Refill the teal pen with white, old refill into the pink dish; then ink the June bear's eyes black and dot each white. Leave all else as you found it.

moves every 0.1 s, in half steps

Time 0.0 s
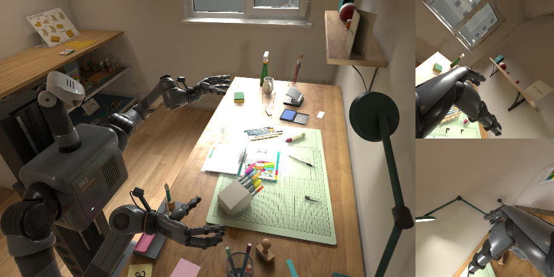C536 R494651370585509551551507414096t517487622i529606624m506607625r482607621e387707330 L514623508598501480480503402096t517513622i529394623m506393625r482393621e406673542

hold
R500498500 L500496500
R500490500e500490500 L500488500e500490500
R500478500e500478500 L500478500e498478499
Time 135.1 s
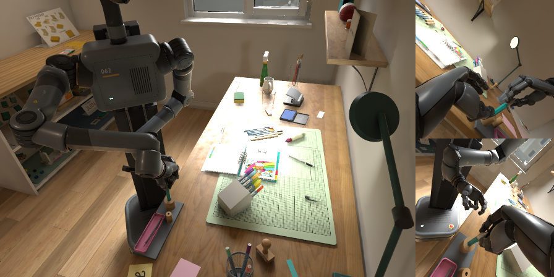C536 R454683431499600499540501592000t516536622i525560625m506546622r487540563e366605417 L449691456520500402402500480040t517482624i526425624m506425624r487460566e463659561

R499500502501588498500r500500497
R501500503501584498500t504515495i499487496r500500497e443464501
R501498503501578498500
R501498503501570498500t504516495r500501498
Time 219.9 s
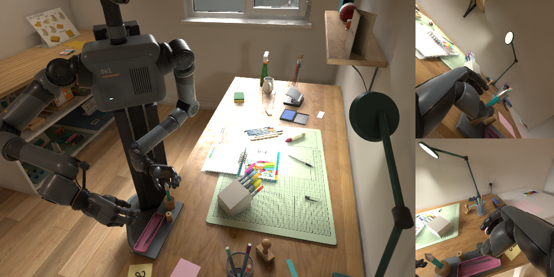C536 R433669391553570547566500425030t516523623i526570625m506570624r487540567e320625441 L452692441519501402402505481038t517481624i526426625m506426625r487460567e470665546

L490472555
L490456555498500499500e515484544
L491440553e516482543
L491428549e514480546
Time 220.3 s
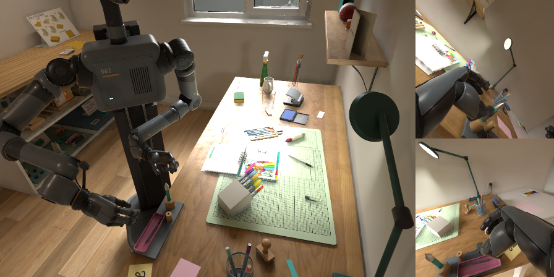C536 R433669392553570547566500425030t516523623i526570625m506570624r487540567e320625441 L450681453519501402402505481038t517481624i526426625m506426625r487460567e473661556

L493442535e508484533
L495472516
L499492502
hold
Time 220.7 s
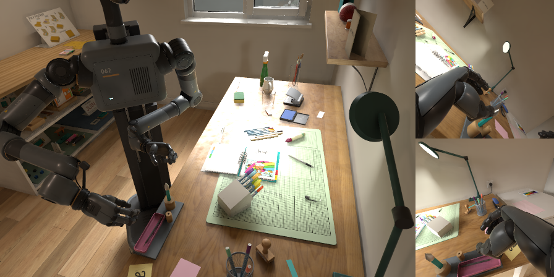C536 R433669392553570547566500425030t516523623i526570625m506570624r487540567e320625441 L449675457519501402402505481038t517481624i526426625m506426625r487460567e474659560

hold
hold
hold
hold
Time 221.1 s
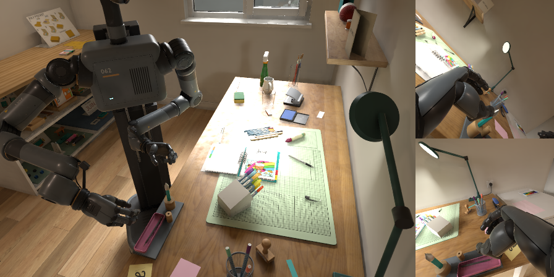C536 R433669392553571547566500425030t516523623i526570625m506570624r487540567e320625441 L449675457519501402402505481038t517481624i526426625m506426625r487460567e474659560

hold
hold
hold
hold
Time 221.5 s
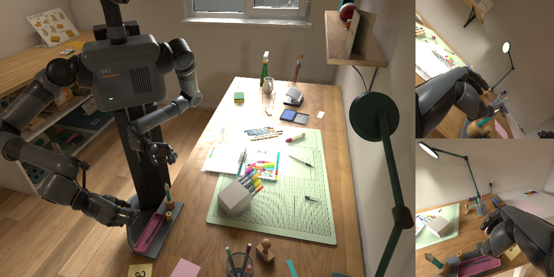C536 R433669391553571547566500425030t516523623i526570625m506570624r487540567e320625441 L449675457519501402402505481038t517481624i526426625m506426625r487460567e474659560

done
